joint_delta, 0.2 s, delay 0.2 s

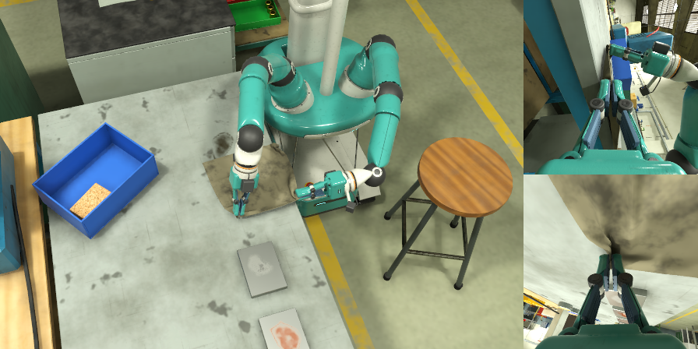R joints 16 31 51 -28 68 -14, 602 -501 887, 33 -26 -91, 9 97 -24, 3. L joints -27 76 40 82 58 151, 599 -311 874, 0 -100 0, -18 0 98, 2. Torso joints 306. Camera 1357 -680 2222, -53 17 -83, 30 96 1

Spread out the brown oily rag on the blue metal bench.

R497495511497495506503 L501499505504500495498
